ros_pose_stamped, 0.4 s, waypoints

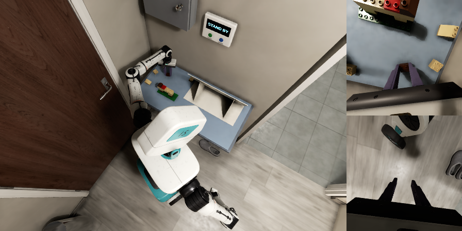R 190 -340 440, 0 0 -100, 87 50 0, 50. L 446 596 890, 0 0 -100, -71 71 0, 31. Base. Camera -14 -182 2128, 21 34 -92, 82 -57 -2
right_pose: {position: {x: 0.1903, y: -0.3401, z: 0.4403}, orientation: {x: -0.501, y: -0.866, z: 0.001, w: 0.000}}
right_gripper: {position: 0.0500}
left_pose: {position: {x: 0.4460, y: 0.5960, z: 0.8898}, orientation: {x: 0.383, y: -0.924, z: 0.001, w: 0.001}}
left_gripper: {position: 0.0306}
base: {forward: 0.0000, left: 0.0000, turn_left: 0.000}

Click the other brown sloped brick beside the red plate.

right_pose: {position: {x: 0.1903, y: -0.3400, z: 0.4403}, orientation: {x: -0.501, y: -0.866, z: -0.002, w: -0.001}}
left_pose: {position: {x: 0.4374, y: 0.5837, z: 0.9148}, orientation: {x: 0.308, y: -0.952, z: 0.001, w: -0.001}}
left_gripper: {position: 0.0004}
